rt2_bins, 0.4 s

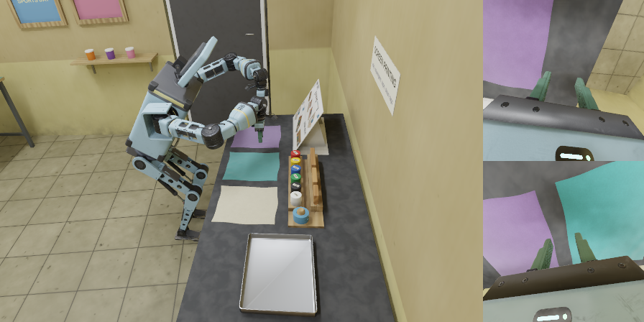R 587 -182 97, 0 0 -100, 0 -100 0, 44. L 570 169 108, -1 0 -100, 0 100 0, 48. Base. Camera 759 -1808 1112, -14 80 -58, 99 12 -9

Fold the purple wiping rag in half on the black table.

0 165 159 113 128 128 128 154 172 95 110 129 127 128 154 128 128 128
